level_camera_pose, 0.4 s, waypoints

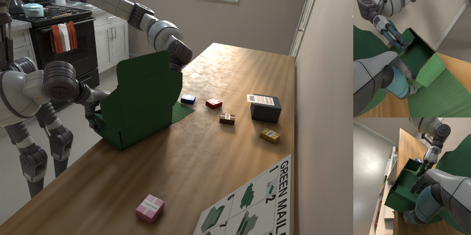R -214 502 750, 8 99 8, 69 -11 71, 65, tips 22 22 153, 30 102 155, 6 111 154. L -27 528 901, 15 97 -18, 67 4 74, 0, tips 21 -47 152, 30 -63 155, 7 -64 152. Base. Camera 1416, 4 52 85, 100 -7 0
R447625437508599508569489571065t500500500i500500500m500500500 L493632475515597482567504574000t500500500i500500500m500500500 B500500500

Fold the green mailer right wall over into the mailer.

R447626438506600506568492573056t500504500i500496500m500496500 L493633475514597482568504574000t503469486i498523489m500509496
